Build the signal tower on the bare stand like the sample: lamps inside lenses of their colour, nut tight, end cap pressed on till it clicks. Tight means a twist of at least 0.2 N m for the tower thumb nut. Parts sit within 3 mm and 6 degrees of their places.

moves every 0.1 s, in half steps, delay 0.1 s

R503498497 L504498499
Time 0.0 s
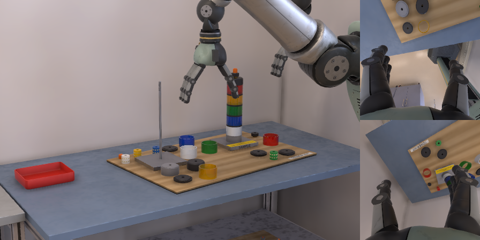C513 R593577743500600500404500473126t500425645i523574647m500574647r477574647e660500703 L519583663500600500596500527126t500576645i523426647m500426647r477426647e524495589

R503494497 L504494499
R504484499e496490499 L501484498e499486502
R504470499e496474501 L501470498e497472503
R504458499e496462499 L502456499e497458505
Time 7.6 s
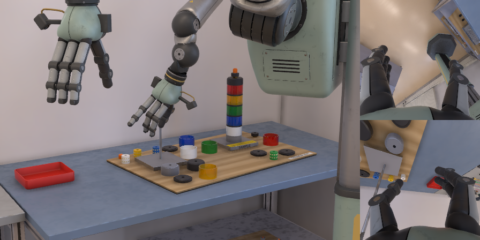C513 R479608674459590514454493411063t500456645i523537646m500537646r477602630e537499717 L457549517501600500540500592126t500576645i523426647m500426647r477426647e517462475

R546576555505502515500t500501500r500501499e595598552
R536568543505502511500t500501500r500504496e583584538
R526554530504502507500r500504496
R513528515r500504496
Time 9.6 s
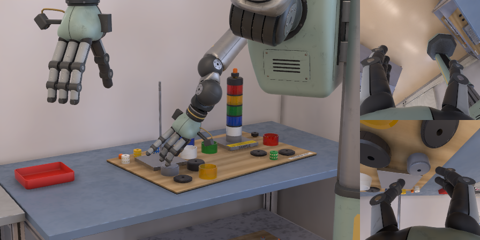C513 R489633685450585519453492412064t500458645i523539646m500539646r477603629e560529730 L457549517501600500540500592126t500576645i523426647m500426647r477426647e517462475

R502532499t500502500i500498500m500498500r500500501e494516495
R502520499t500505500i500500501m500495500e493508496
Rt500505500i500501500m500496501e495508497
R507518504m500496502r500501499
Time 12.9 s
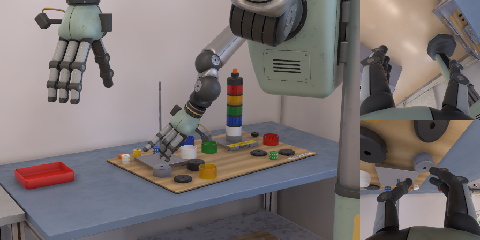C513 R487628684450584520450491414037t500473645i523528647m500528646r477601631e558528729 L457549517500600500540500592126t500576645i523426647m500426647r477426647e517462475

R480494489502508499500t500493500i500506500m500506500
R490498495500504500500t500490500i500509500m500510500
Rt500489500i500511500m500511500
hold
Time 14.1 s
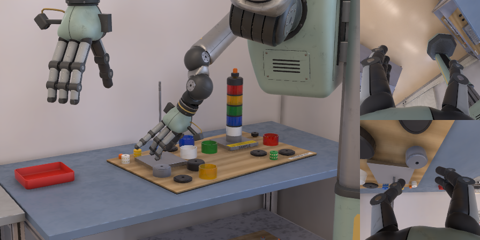C513 R482626682451584523446491417065t500458645i523541647m500541646r477601631e550528726 L457549517501600500540500592126t500576645i523426647m500426647r477426647e517462475

R502550501t500501500i500499500m500499500
R502548501t500505500i500497500m500496500r500501499e493520492
R504538499t500501500i500499500m500499500r500502498
R504524499t500504500i500496500m500496500
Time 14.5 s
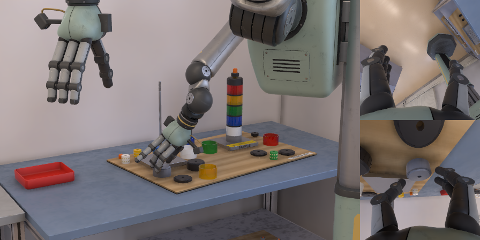C513 R483637682452584523446491417061t500460645i523539647m500539646r477600632e550533725 L457549517500600500540500592126t500576645i523426647m500426647r477426647e517462475

R502514501t500505500i500495500m500495500r500503497
Ri500495500
R502500499t500505500i500495500m500495500
Rt500505500i500495500m500495500
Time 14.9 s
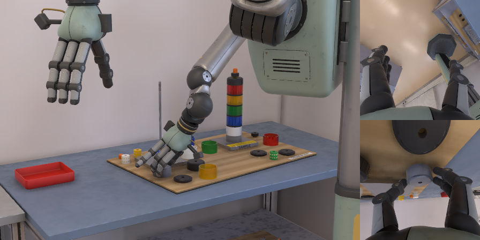C513 R483640682451584523446491417053t500464645i523535647m500535647r477599632e549535724 L457549517501600500540500592126t500576645i523426647m500426647r477426647e517462475

Rt500500499i500495500m500501500
Ri500495500
Ri500495500
Rt500503500i500499500m500498500
Rt500507499i500497499m500495499r500502498
Rt500511499i500495499m500493499r500498502
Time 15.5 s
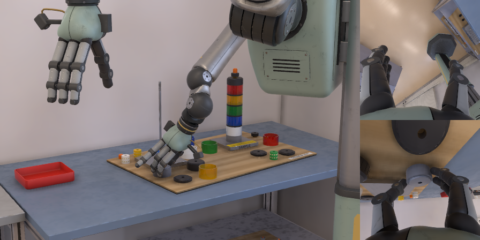C513 R483640682451584523446491417053t500464645i523530647m500535647r477599632e549535724 L457549517501600500540500592126t500576645i523426647m500426647r477426647e517462475

Ri500494498m500493499r500495504
Ri500493498m500493499r500494505
R502494499m500492499r500494505
R502470501t500509498r500495504
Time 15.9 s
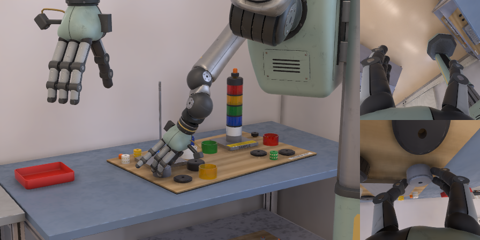C513 R483640682451584523446491417051t500466645i523530646m500534646r477594636e549535724 L457549517501600500540500592126t500576645i523426647m500426647r477426647e517462475

R499442502
R496418507e504456511
R491404511500498500500
R488396514
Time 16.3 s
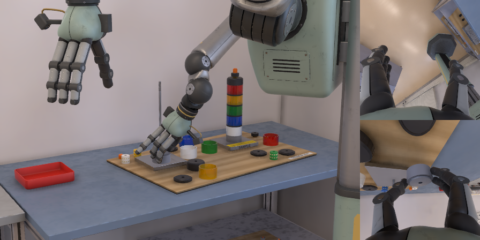C513 R482626683451584522446491416050t500466645i523529646m500534646r477590640e551530726 L457549517501600500540500592126t500576645i523426647m500426647r477426647e517462475

R486396517502496499500
R484398517e507440504
R485400519499496498500e512440505 Le496498501
R482398518500496500500e514446504
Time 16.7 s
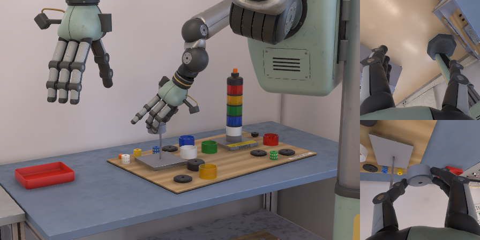C513 R479604687450584521449491415050t500466645i523529646m500534646r477590640e554518728 L457549517501600500540500592126t500576645i523426647m500426647r477426647e517461474

R485400519500496500500e515450502
R483394520500496500500r500499501e519444500
R485400519500496500500
R484402517500496500500
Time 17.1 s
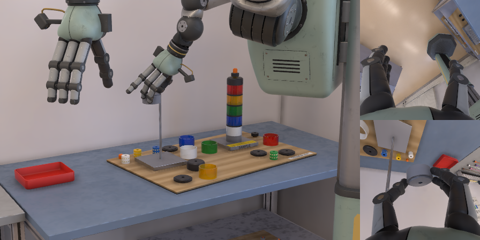C513 R475583691450584519451491413050t500466645i523529646m500534646r477590640e558506729 L457549517501600500540500592126t500576645i523426647m500426647r477426647e517462475

R484410517e512444492
R488440514e506454492
R491466511e503476495
R497488505
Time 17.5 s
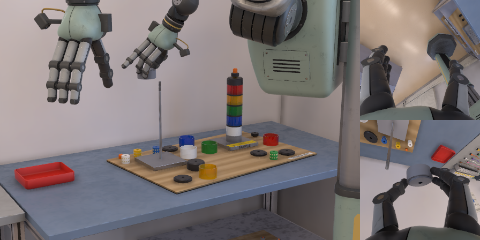C513 R472567694450584518453491412050t500466645i523529646m500534646r477587641e562496728 L457549517500600500540500592126t500576645i523426647m500426647r477426647e517462475

hold
hold
hold
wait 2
R517500528
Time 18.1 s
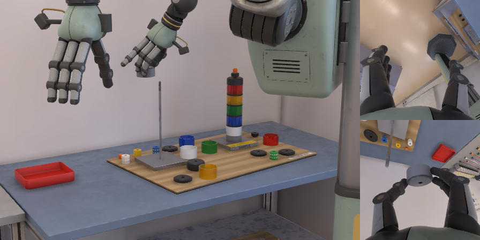C513 R471566694450584519453491412050t500466645i523529646m500534646r477587641e562495728 L457549517501600500540500592126t500576645i523426647m500426647r477426647e517462475

R531502555
R542502571
R543504573
R531514553
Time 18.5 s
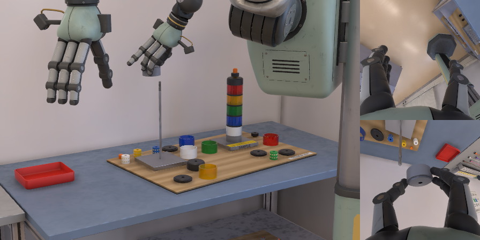C513 R476567704450584519453491412050t500466645i523529646m500534646r477587641e573499731 L457549517501600500540500592126t500576645i523426647m500426647r477426647e517462475

R517524528
R507518508
hold
hold
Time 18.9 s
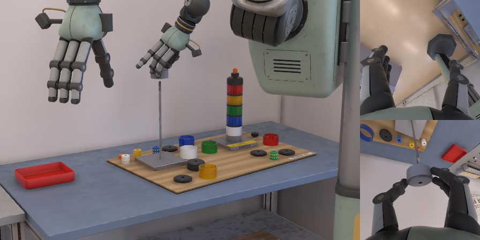C513 R481570712450584518453491412050t500466645i523529646m500534646r477587641e581504733 L457549517501600500540500592126t500576645i523426647m500426647r477426647e517462475

hold
hold
hold
hold
